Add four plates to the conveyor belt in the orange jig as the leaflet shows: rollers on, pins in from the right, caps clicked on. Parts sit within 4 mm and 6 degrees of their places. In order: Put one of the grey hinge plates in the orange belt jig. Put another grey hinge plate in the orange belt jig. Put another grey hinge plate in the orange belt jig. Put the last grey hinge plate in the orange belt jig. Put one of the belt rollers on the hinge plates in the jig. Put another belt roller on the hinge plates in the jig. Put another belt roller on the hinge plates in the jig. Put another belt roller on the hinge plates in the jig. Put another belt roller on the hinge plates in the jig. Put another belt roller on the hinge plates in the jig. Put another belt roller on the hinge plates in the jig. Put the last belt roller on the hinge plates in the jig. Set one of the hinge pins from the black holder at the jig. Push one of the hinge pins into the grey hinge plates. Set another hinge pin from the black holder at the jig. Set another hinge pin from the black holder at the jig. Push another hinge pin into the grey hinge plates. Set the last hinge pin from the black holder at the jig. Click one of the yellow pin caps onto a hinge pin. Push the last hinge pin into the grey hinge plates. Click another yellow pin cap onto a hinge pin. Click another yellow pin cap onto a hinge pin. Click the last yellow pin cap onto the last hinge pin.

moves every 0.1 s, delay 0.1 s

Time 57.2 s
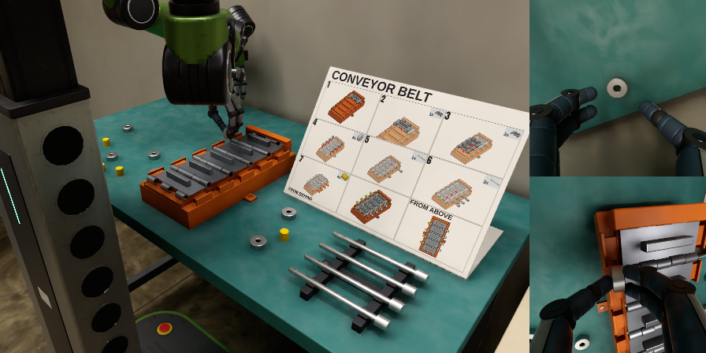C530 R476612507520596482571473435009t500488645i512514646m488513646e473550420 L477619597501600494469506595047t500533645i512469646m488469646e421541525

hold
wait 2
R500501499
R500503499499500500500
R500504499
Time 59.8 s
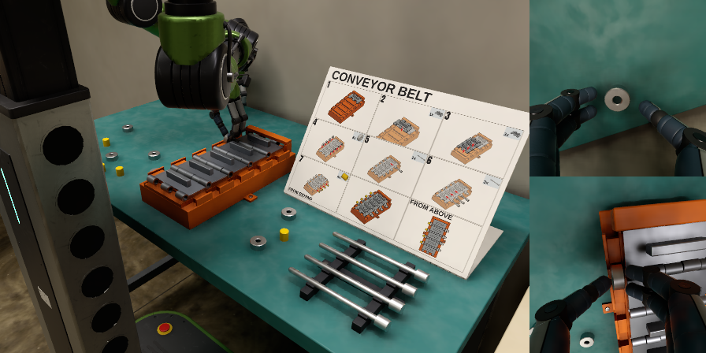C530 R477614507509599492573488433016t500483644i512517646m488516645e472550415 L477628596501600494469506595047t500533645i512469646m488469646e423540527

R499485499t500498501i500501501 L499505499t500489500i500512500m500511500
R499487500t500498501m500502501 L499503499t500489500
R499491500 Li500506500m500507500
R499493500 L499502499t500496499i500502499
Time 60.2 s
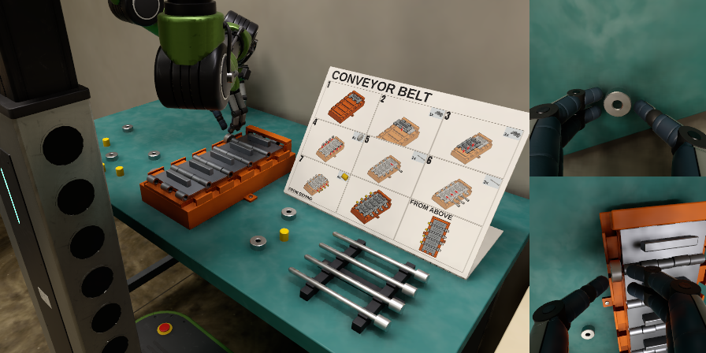C530 R476609507509599492573488433020t500481645i512519646m488518646e472550415 L477630596501600495469505595032t500525645i512477646m488476646e423540527

Lt500492498i500506498m500505499
R500497499 Lt500488496i500510497m500508498
Li500510497m500508497
Lt500488496i500511497m500508497
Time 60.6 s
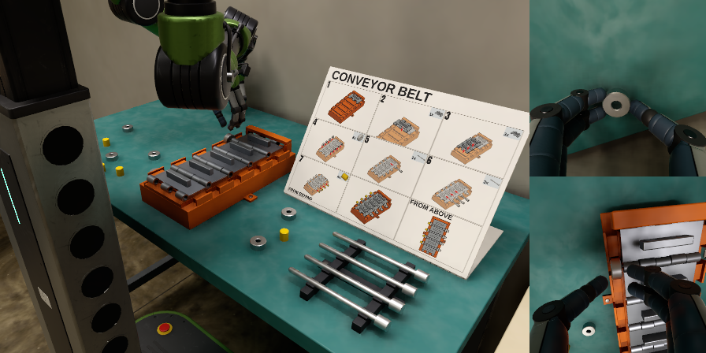C530 R476608507509599492573488433021t500480645i512519647m488518646e472550415 L477630596501600495469505595024t500521644i512479646m488480646e423539528

L499500498
Lt500489497i500511497m500507498
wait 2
R500494502502499500500 L499494499
R501487505504499500500 L499486498
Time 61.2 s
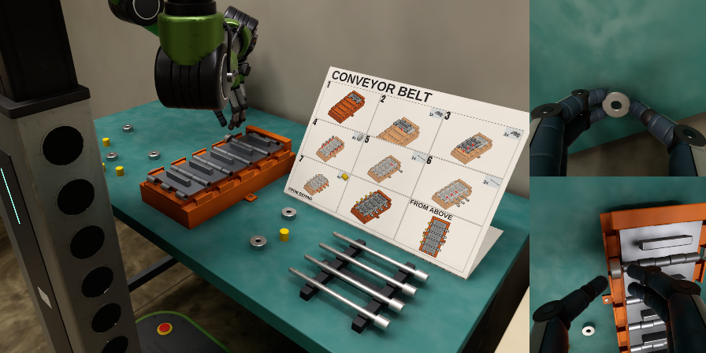C530 R476607507509599492573488433021t500480646i512519647m488518646e472550415 L477630596501600495469505595023t500520644i512479646m488481645e423540527

R501480509506500499500 L501476493501501498500
R501477511507500499500 L502471483503503496500
R501478510507500499500 L503470468505506494500
R500482508506500499500 L504473456507509492500
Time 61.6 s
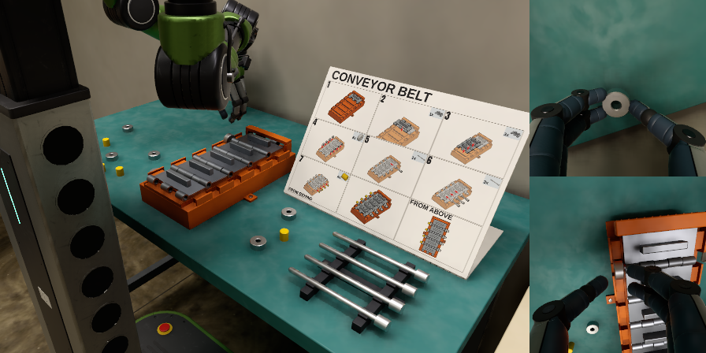C530 R477602510510599497573491433021t500480646i512519647m488518646e472550415 L477625594503600496470505595023t500520644i512479646m488481645e420542523

R500486505 L503479454506509493500
R500490503503500499500 L503484460505507493500
R501493503 L503489470504505495500
R501495502 L502492479503504496500
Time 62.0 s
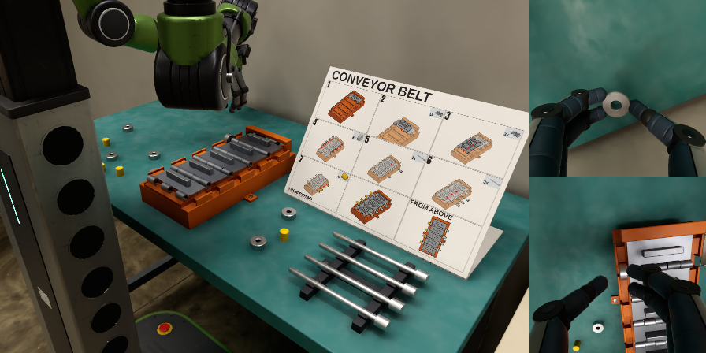C530 R477597512511599502573494432021t500480646i512519647m488518646e472550415 L478617580511599502479500598023t500520644i512479646m488481645e408548510

L502494486
L501495489501502498500
hold
L499497495500501499500
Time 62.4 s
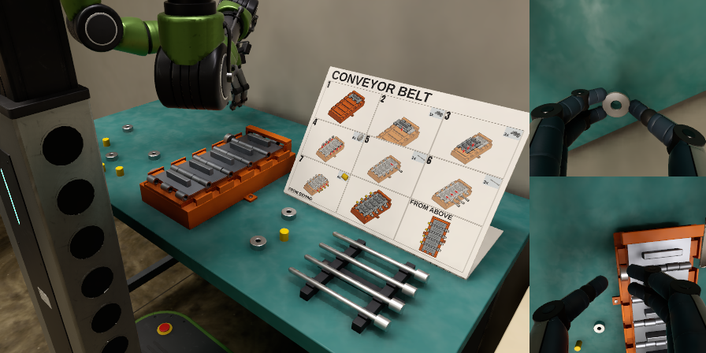C530 R478596513511599503573494432021t500480646i512519647m488518646e472550415 L479615575514599505483498598023t500520644i512479646m488481645e404549506

R499500499 L500498497
hold
hold
hold
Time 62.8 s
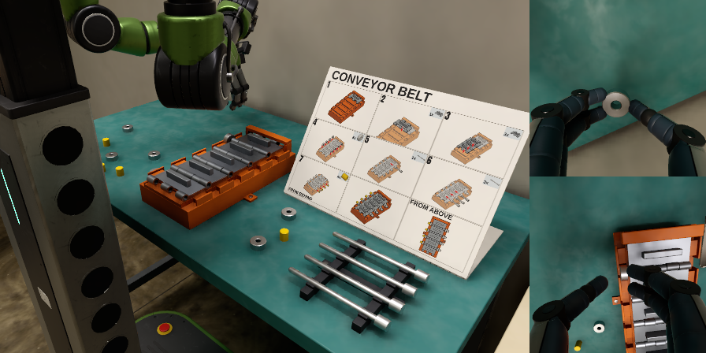C530 R478596513511599503573494432021t500480646i512519647m488518646e472550415 L479615574515599505484498599023t500520644i512479646m488481645e403549505

L499499499
B495504500
B485511500
B475518500
B466524500
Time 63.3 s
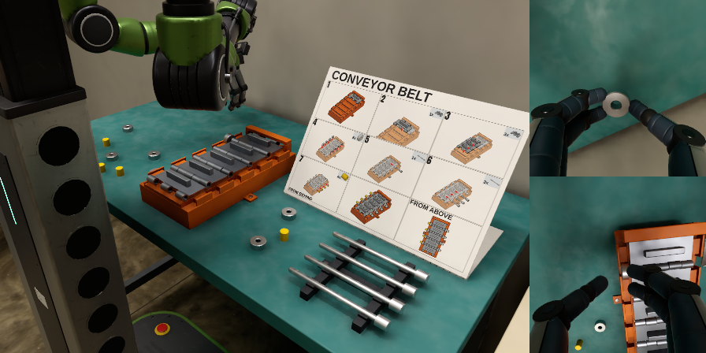C530 R476597513510599503573494432021t500480646i512519647m488518646e469550414 L477615573515599504484498599023t500520644i512479646m488481645e399549505

B458530500
B452534500
B450536500
B449537501
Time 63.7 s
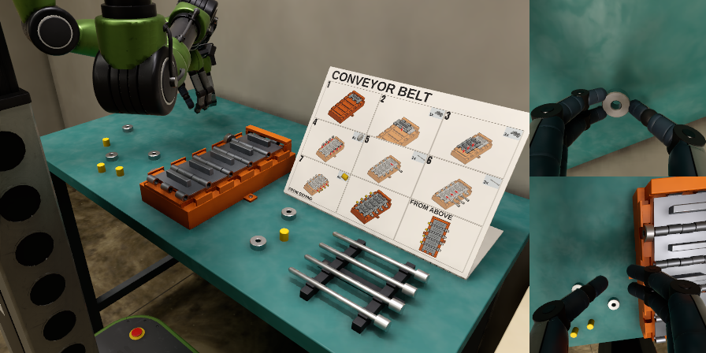C530 R453596507511599503573494432021t500480646i512519647m488518646e448550409 L455615568515599505484498599023t500520644i512479646m488481645e378549500

B451536501
B454533500
B460529500
B467523500
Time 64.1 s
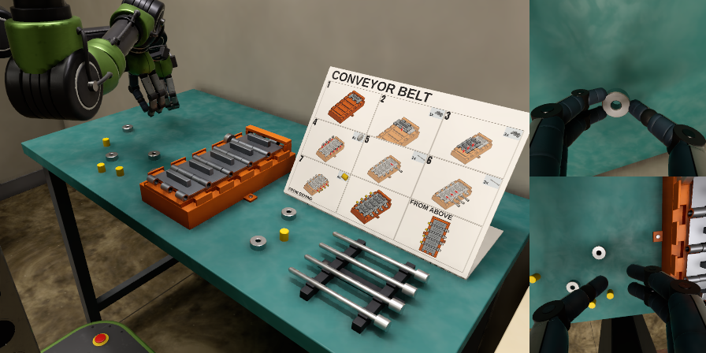C530 R427596502511599503573494432021t500480646i512519647m488518646e422550404 L428615563515599504484498599023t500520644i512479646m488481645e353549494

B476517500
B486510500
hold
hold
